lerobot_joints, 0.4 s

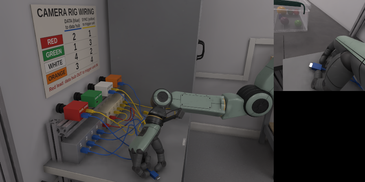R joints -34 25 72 41 -77 -29, 472 471 2, -40 18 -90, 35 94 3, 11, tips 22 35 129, 23 78 131, 8 52 90, -13 48 80. Torso joints 631. Camera 197 963 512, 53 -77 -36, -83 -56 0
{"j1.pos": -34.2, "j2.pos": 25.3, "j3.pos": 71.7, "j4.pos": 41.1, "j5.pos": -77.4, "j6.pos": -28.8, "grip.pos": 10, "thumb_x.pos": 22.4, "thumb_y.pos": 34.7, "thumb_z.pos": 129.0, "index_x.pos": 23.2, "index_y.pos": 78.1, "index_z.pos": 130.6, "middle_x.pos": 8.0, "middle_y.pos": 52.4, "middle_z.pos": 89.7, "ring_x.pos": -13.3, "ring_y.pos": 48.2, "ring_z.pos": 79.7, "t1.pos": 630.8}

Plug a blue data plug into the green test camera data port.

{"j1.pos": -34.2, "j2.pos": 25.2, "j3.pos": 71.1, "j4.pos": 41.1, "j5.pos": -76.6, "j6.pos": -29.3, "grip.pos": 6, "thumb_x.pos": 22.0, "thumb_y.pos": 39.8, "thumb_z.pos": 128.6, "index_x.pos": 24.2, "index_y.pos": 73.1, "index_z.pos": 130.6, "middle_x.pos": 8.0, "middle_y.pos": 52.5, "middle_z.pos": 89.9, "ring_x.pos": -13.2, "ring_y.pos": 48.2, "ring_z.pos": 79.8, "t1.pos": 630.8}
